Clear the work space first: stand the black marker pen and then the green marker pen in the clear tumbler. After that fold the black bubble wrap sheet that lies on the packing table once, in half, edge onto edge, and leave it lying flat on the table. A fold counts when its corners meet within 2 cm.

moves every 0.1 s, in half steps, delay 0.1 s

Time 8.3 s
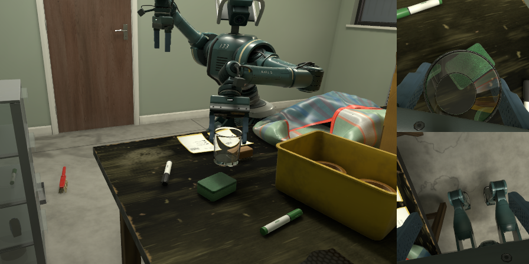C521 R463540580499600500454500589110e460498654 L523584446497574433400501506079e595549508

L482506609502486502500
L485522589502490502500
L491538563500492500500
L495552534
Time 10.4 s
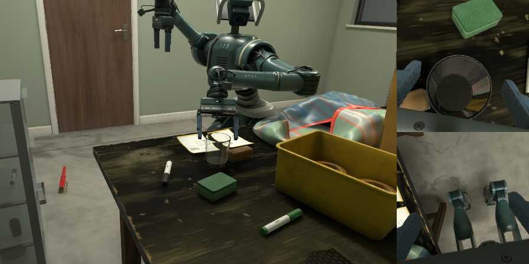C521 R463540580499600500454500589110e460498654 L518590470502574433400500496102e592552507

L411506483506504498460e405546485
L401532478506506498460e402546490
L403546482506506500466
L407550485506504500500
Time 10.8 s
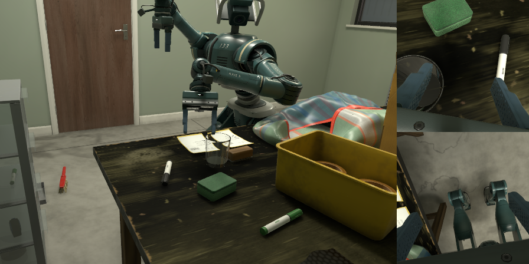C521 R463540580499600500454500589110e460498654 L502589467501578437400501499071e575561504

L417554489506504500500
L432548493504504500500
L452536494504504500500
L474522496
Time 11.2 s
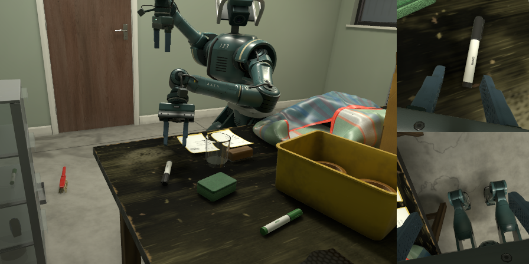C521 R463540580499600500454500589110e460498654 L485599465500580441400501502046e558568505

hold
hold
hold
L500516494
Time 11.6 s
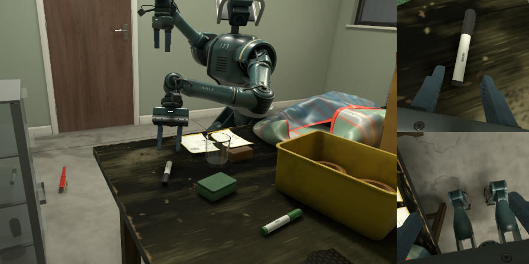C521 R463540580499600500454500589110e460498654 L481601464499581441400501503046e555569506

L501532488
L501544484
L499544482500498502500
L501540484
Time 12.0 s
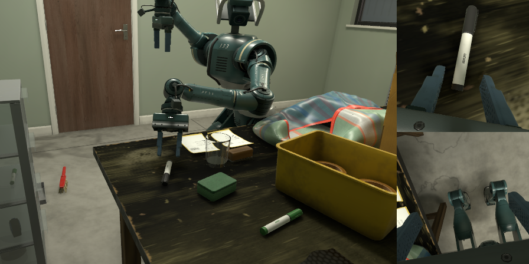C521 R463540580499600500454500589110e460498654 L481607462499581441400500503046e556571506

L501532488
L501518492
hold
hold
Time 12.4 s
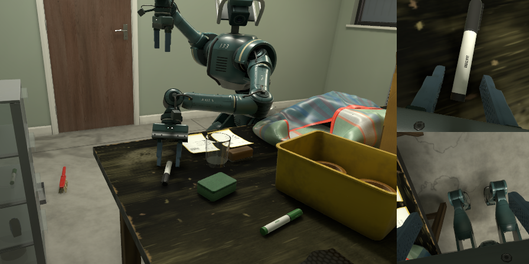C521 R463540580499600500454500589110e460498654 L481613459499581441400500502046e555573507

hold
L500502498500500500460
L500502498500500500460
L500502498500500500460
L500502500500500500466
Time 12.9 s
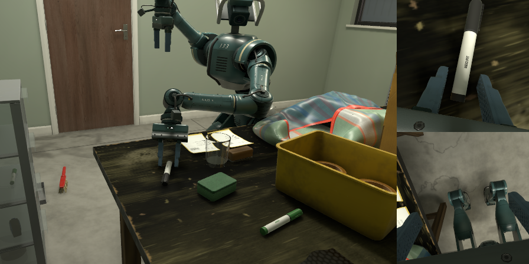C521 R463540580499600500454500589110e460498654 L481613459499581441400500502034e555573507

hold
hold
hold
hold
L500488500500502498500
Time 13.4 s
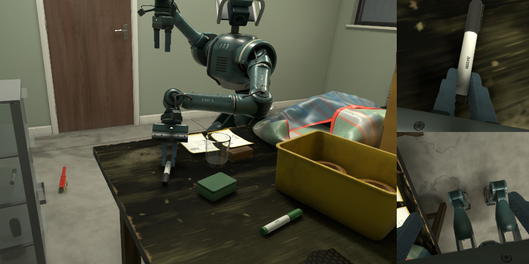C521 R463540580499600500454500589110e460498654 L482613459499581441400500502015e555573507

L502464500500504496500
L504438500499512492500e503472490
L510428503499520484500e505464488
L514434503500526476500
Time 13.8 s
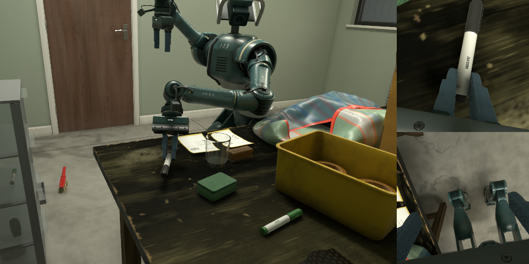C521 R463540580499600500454500589110e460498654 L482605459499581441400504508015e556570506

L516448503500528474500
L516458503500530474500
L514464503500530474500
L514466501500530474500
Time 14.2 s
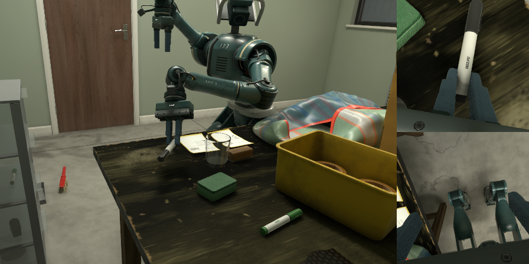C521 R463540580499600500454500589110e460498654 L485594460502581441407522528015e557564505

L514468503500530474500
L516466503500530474500
L516468503500528474500
L516468501500528474500
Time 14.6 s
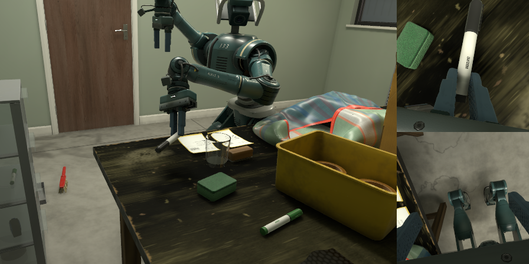C521 R463540580499600500454500589110e460498654 L488588461504580440419537545015e558561504

L514468503500530474500
L514468503500530474500
L514470503500530474500
L514472503500530474500
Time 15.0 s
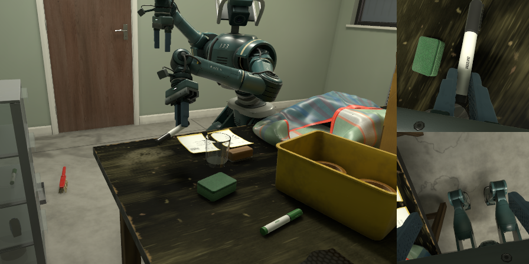C521 R463540580499600500454500589110e460498654 L492581462507579439441552562015e560557503

L514474501500530474500
L516476501500530474500
L514478503500530474500
L514480503500530474500
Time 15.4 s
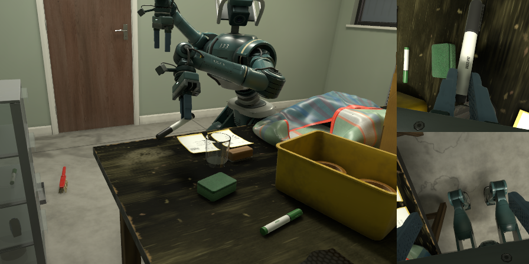C521 R463540580499600500454500589110e460498654 L495575462508578438467561572015e561554503

L514480503500528474500
L516482503500528474500
L514482503500530474500
L514484501500530474500
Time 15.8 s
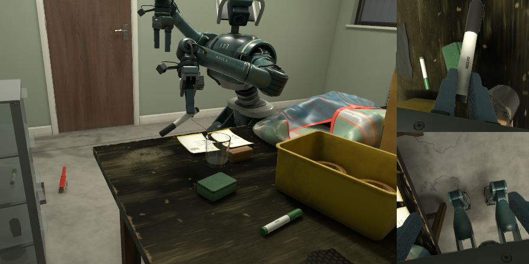C521 R463540580499600500454500589110e460498654 L497572463509576436491564576015e563552502

L514484503500530474500
L514484503500530474500
L514486503500530474500
L514488501500528474500
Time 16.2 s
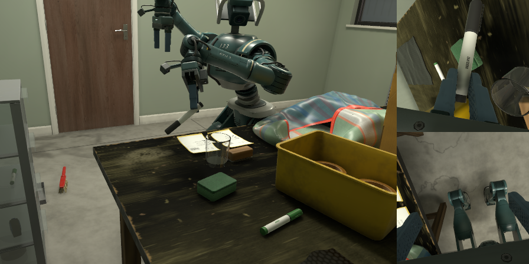C521 R463540580499600500454500589110e460498654 L500568463509575434520563575015e566550502

L514488501500528474500
L514488503500530476500
L514490503500530474500
L514490503500530474500
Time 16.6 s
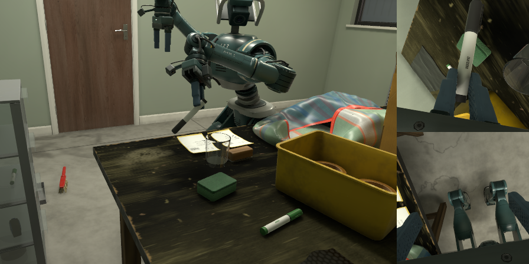C521 R463540580499600500454500589110e460498654 L504566464509573432550556566015e569549502

L514490503500530474500
L514492503502530474500
L514492503502530474500
L514494503500530474500
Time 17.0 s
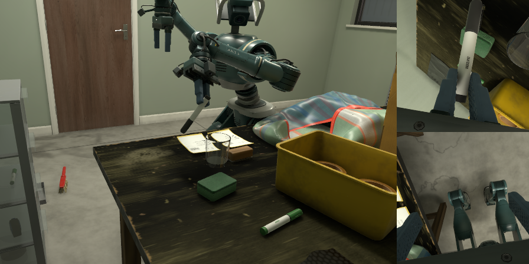C521 R463540580499600500454500589110e460498654 L506564465508572431573543553015e573548502

L514494503500530476500
L512494503500530476500
L514494503500530474500
L514494503500528474500
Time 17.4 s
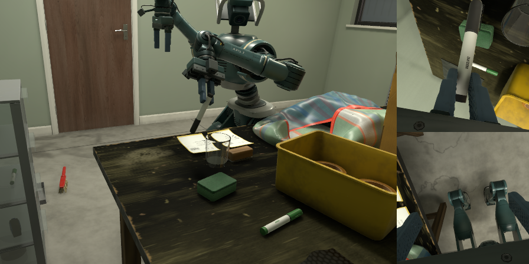C521 R463540580499600500454500589110e460498654 L509563465505571429587531538015e577547503

L514496503500528474500
L512496503500530474500
L512496503500530474500
L514496503500530474500
